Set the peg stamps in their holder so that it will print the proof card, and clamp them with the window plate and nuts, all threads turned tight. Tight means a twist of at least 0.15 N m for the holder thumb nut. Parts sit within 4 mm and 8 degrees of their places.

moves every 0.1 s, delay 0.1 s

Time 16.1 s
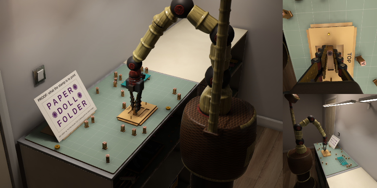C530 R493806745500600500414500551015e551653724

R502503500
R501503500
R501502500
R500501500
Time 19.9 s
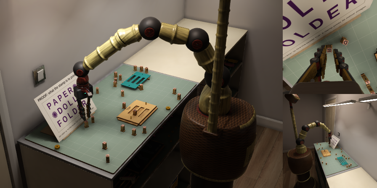C530 R426801721500600500584499554019e514675714

R503515497500499500500
R503519499
R502517500
R501511500
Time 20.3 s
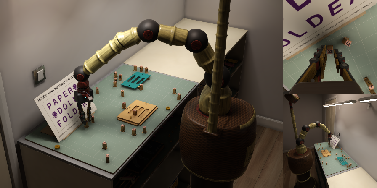C530 R427808720501600500583499555024e513678714

hold
hold
Re500508501
R502498501
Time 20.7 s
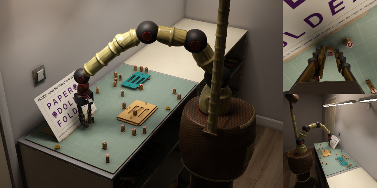C530 R426810720500600500583500555026e512680714

hold
hold
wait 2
R503498500
hold
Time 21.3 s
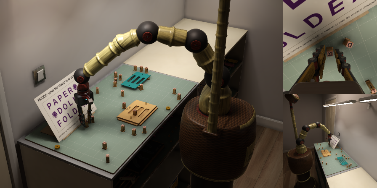C530 R426810720500600500583500555026e512680714

hold
hold
R501498500500500501484
hold
hold
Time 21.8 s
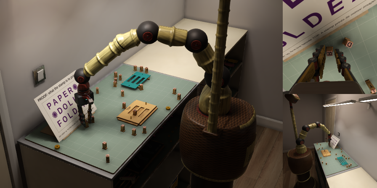C530 R427810720500600500583500555026e512680714

hold
hold
hold
hold
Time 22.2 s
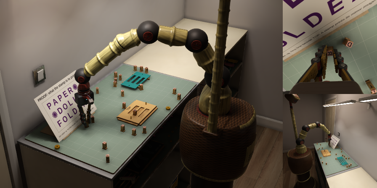C530 R427810720500600500583500555016e512680714

R502498501500500500494
R502497501
R502492500
R501484500
R501471500
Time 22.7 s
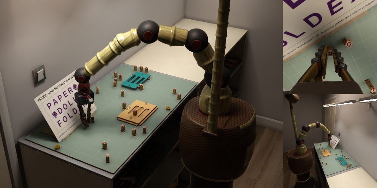C530 R427809720500600500583500555015e513679714

R503462501499499500500
R509466503499493500500
R519478506500486499500
R535490510500474499500
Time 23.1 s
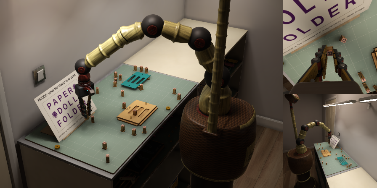C530 R429797721499600500580501560015e518672714

R549495514500462500500
R563498518499453500500
R568497520500449499500
R570497520500447499500
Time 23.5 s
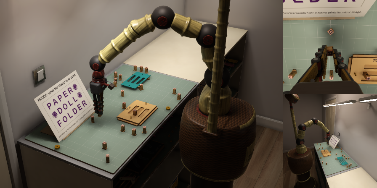C530 R449795726499600499537501593015e530662716

R569498520500447499500
R568499520500447499500
R568499520501447498500
R566498519501448498500
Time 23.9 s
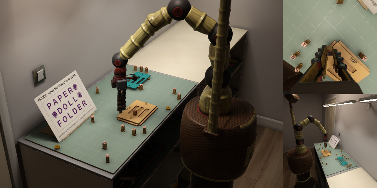C530 R477795734499600499464501593015e547653718

R560498517500453499500
R547500513500464499500
R532503510500475499500
R516511506501486499500
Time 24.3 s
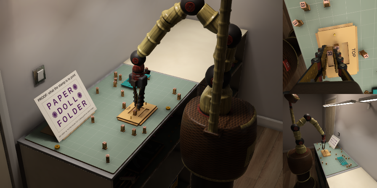C530 R499796740499600499418500558015e562647719

R506519502
R502520500
R501513500
R502505501
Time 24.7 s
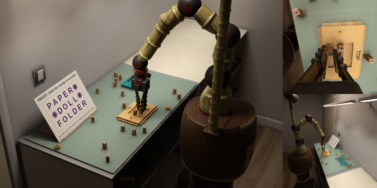C530 R501803741501600500414501551015e559650720

hold
hold
hold
hold
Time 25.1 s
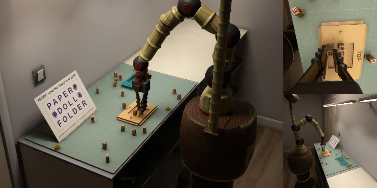C530 R501804741500600500414500551015e559650721

hold
hold
R501499500
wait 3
R500501499
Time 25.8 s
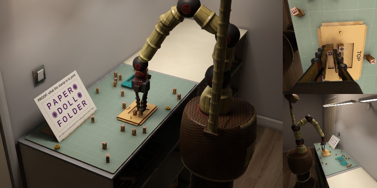C530 R501804741500600500414500551015e558651721

R500504498
R500505498
R500504499
R500502500
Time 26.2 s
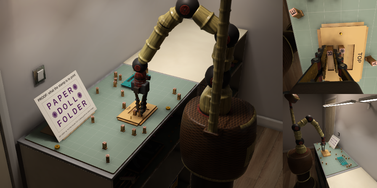C530 R500806740500600500414500551015e557652721

R501502500
R502502500
R501503500
R501502500
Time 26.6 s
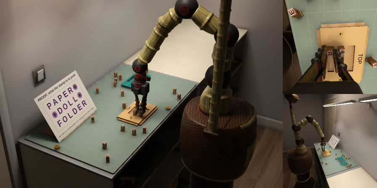C530 R500808740500600500414500551015e556652721

R501500499
hold
R501499500
hold
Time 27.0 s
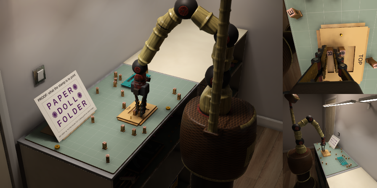C530 R500808740500600500414500551015e555653721

hold
R501499500500500500510
R501499500500500500504
hold
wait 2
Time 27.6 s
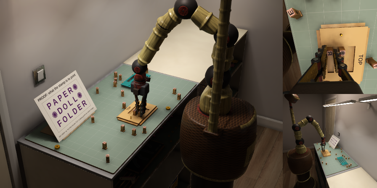C530 R500808740501600500414501551016e555653721

hold
R502494501
R502488501
R501482499
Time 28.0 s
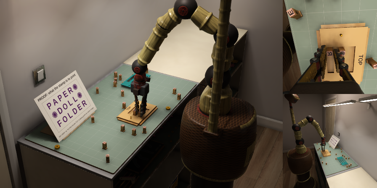C530 R500808740501600500414501551019e555653721

R499481495500501500500
R494485486500505500500
R489493472500509500500
R481497457500513500500
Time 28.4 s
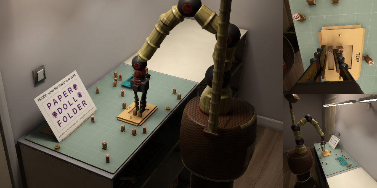C530 R499802737500600500415500553019e559649719

R476499443500517500500
R473499436499519500500
R472499433499520501500
R472498433499520501500
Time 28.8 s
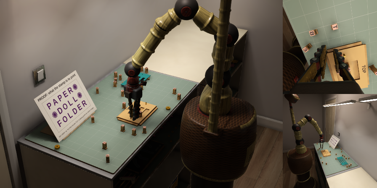C530 R489801716501600501429500570019e554650710

R472498433499520501500
R472499433499520501500
R472499433498520501500
R472499433498520501500
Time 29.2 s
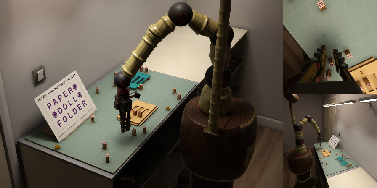C530 R478801689500600501451499587019e546654699

R472498433498520501500
R474499436499520501500
R475499442499518501500
R481499455499514500500
